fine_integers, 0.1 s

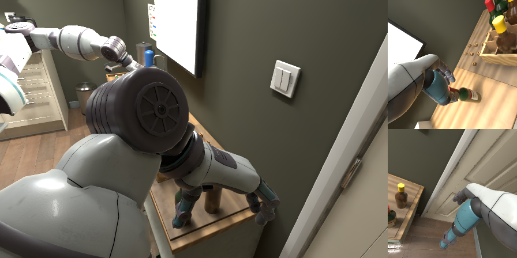R 733 -278 1067, 1 0 -100, 100 0 1, 119, tips 21 -14 152, 30 130 154, 6 130 155. L 592 525 955, 11 25 -96, -96 27 -4, 33, tips 22 -31 153, 30 -84 154, 6 -85 154. Base. Camera 636 -504 1397, 16 83 -54, 99 -17 4
73345,-27844,106734,22170,22148,128,11900,2130,-1352,15193,2994,12962,15359,575,13028,15451,59213,52457,95525,-17476,23039,1976,3273,2174,-3146,15312,2971,-8395,15446,561,-8523,15441,0,0,0

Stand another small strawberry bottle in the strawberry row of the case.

73348,-27842,106727,22169,22145,117,11900,2126,-1344,15195,2996,12954,15362,572,13023,15453,59504,53566,97785,-18352,23898,594,3435,2119,-2999,15345,2971,-8469,15497,560,-8554,15493,14,2,0
